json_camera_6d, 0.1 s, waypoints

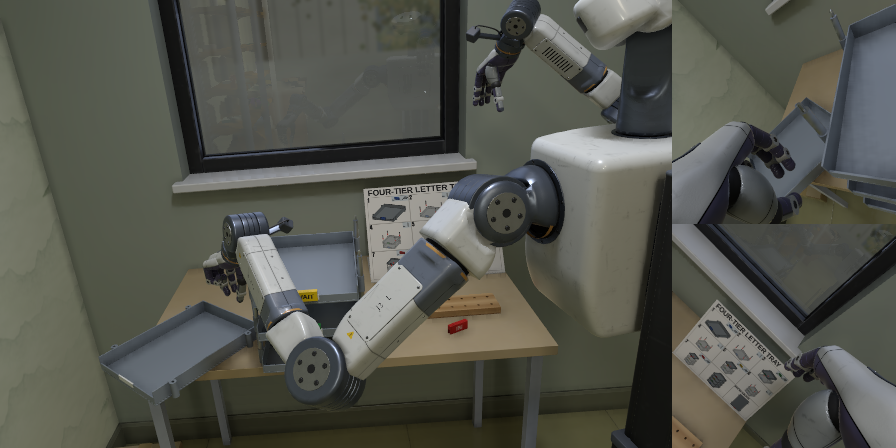R 378 -297 1263, 8 93 36, -20 -34 92, 96, tips 15 -12 123, 21 106 124, 4 106 125, -13 107 122, -28 104 102. L -220 149 1111, 1 89 45, 64 34 -69, 23, tips 15 -28 124, 24 -66 125, 6 -66 125, -10 -40 66, -21 -39 60. Base. Camera 761, -8 -93 -36
{"right": {"position": [0.378, -0.297, 1.263], "rotation": [-0.977, 0.143, -0.158, -0.198, -0.340, 0.919], "gripper": 0.096, "thumb": [0.015, -0.012, 0.123], "index": [0.021, 0.106, 0.124], "middle": [0.004, 0.106, 0.125], "ring": [-0.013, 0.107, 0.122], "little": [-0.028, 0.104, 0.102]}, "left": {"position": [-0.220, 0.149, 1.111], "rotation": [0.769, -0.294, 0.567, 0.639, 0.338, -0.691], "gripper": 0.023, "thumb": [0.015, -0.028, 0.124], "index": [0.024, -0.066, 0.125], "middle": [0.006, -0.066, 0.125], "ring": [-0.010, -0.040, 0.066], "little": [-0.021, -0.039, 0.060]}, "base": [0.000, 0.000, 0.000]}

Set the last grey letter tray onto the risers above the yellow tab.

{"right": {"position": [0.378, -0.297, 1.264], "rotation": [-0.977, 0.143, -0.158, -0.198, -0.340, 0.920], "gripper": 0.096, "thumb": [0.015, -0.012, 0.123], "index": [0.021, 0.106, 0.124], "middle": [0.004, 0.106, 0.125], "ring": [-0.013, 0.107, 0.122], "little": [-0.028, 0.104, 0.102]}, "left": {"position": [-0.306, 0.193, 1.128], "rotation": [0.661, -0.323, 0.677, 0.750, 0.303, -0.587], "gripper": 0.023, "thumb": [0.015, -0.027, 0.124], "index": [0.024, -0.066, 0.125], "middle": [0.006, -0.066, 0.125], "ring": [-0.010, -0.040, 0.066], "little": [-0.021, -0.039, 0.059]}, "base": [0.000, 0.000, 0.000]}
